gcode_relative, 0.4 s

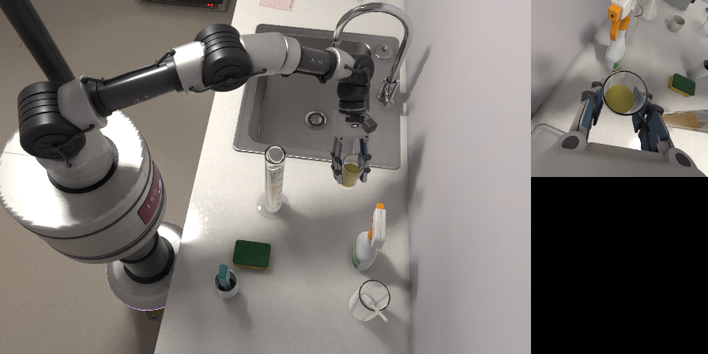R 655 110 1076, 13 -64 -75, -97 -23 2, 49. Camera 507 -428 2045, -6 46 -89, 99 13 0

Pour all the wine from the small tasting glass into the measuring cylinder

G91 G1 X-36.3 Y4.1 Z64.0 A-1.0 B1.3 C-15.8 S37.2
